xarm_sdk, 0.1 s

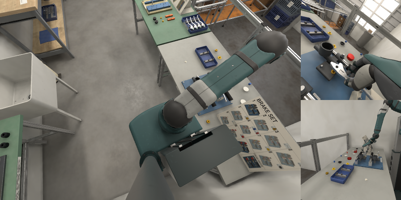R 154 -520 99, 11 -2 -99, 0 -100 2, 9, tips 15 35 124, 23 60 125, 7 58 125. Base. Head -25 68. Camera -8 148 928, 34 -16 -93, -42 -91 0
arm.set_servo_cartesian([153.8, -520.0, 99.2, 179.0, -6.2, 0.1])
arm.set_gripper_position(77)
arm.move_thumb(14.7, 35.4, 123.9)
arm.move_index(23.2, 59.9, 125.3)
arm.move_middle(6.5, 58.4, 125.0)
base.move(0.0, 0.0, 0.0)
head.move(-25.1, 68.1)

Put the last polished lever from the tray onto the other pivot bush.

arm.set_servo_cartesian([153.8, -520.0, 95.7, 179.0, -6.2, 0.1])
arm.set_gripper_position(0)
arm.move_thumb(16.0, 43.9, 121.4)
arm.move_index(22.6, 55.5, 124.0)
arm.move_middle(6.1, 53.8, 123.1)
base.move(-0.1, 0.0, 0.0)
